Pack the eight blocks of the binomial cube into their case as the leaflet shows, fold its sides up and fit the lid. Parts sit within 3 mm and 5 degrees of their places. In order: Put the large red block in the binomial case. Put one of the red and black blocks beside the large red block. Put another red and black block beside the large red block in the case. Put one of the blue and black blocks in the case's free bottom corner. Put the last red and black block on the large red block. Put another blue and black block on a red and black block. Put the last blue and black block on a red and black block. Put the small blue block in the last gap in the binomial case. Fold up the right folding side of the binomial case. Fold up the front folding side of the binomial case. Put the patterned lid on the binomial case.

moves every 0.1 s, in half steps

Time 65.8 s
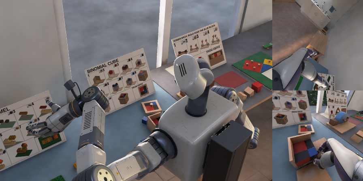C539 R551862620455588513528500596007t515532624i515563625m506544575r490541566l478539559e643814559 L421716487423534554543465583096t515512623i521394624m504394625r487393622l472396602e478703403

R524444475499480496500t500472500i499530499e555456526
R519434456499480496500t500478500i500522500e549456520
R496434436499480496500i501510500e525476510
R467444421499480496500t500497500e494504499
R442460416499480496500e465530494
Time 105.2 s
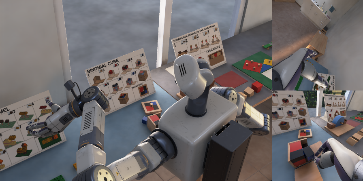C539 R556852618448585514526500597000t516538622i517554623m506543573r490540565l478539559e655801570 L421716487423534554543465583096t515512623i521394624m504394625r487393622l472396602e478703403

R488500508498474487500m500500501r500500501
R483500507498488494500
R481500510499502498500t500498500
R481500515500512500500i500501500
R482500519500514500500
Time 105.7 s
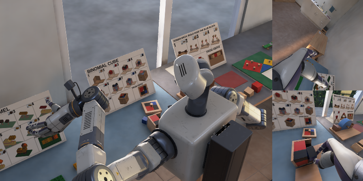C539 R552852620454588507515500599005t515532624i515561626m506544574r490540566l478539559e652802576 L421716487423534554543465583096t515512623i521394624m504394625r487393622l472396602e478703403

R481500522500514500500
R481500522500516500500
R481500522500516500500
R483500518500512500500e469520504
R489500512500508500500e480510506
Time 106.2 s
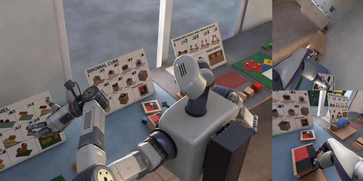C539 R547852626455588513528500596005t515532624i516561625m506544574r490540566l478539559e643809575 L421716487423534554543465583096t515512623i521394624m504394625r487393622l472396602e478703403

hold
R498500501500502500500
hold
Ri500499500
hold
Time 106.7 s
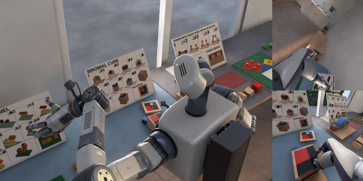C539 R547852627455588514530500595005t515532624i515562626m506544574r490540566l478539559e642810575 L421716487423534554543465583096t515512623i521394624m504394625r487393622l472396602e478703403

R500498500500498500500t500494500i499506499
R506484501501484497500t500484500i499515499
R509468503499470496500t500486500i499517499
R504460509499462496500t500492500i500509500
R492462517499460496500i500501500
